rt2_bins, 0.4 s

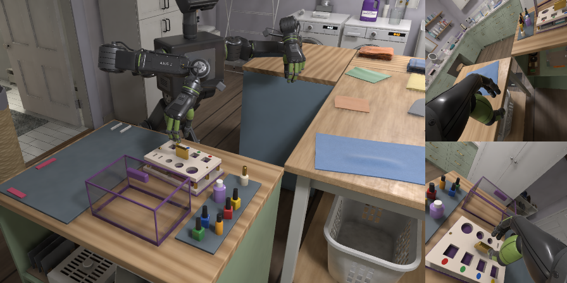R 493 -334 148, 1 -5 -100, 30 -95 5, 28, tips 15 25 124, 24 68 126, 6 69 126, -10 40 66, -21 39 59. L 400 250 204, 1 0 -100, -91 42 -1, 32, tips 15 -23 124, 24 -70 125, 7 -70 125, -10 -41 66, -21 -39 60. Base. Camera 1352 -825 698, -70 50 -50, 58 82 1

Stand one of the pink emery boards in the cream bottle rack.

0 129 130 128 128 128 128 180 128 128 128 128 128 128 128 128 128 128 128 128 128 128 128 129 130 127 128 128 128 169 128 128 128 128 128 128 128 128 128 128 128 128 128 128 128 122 123 122
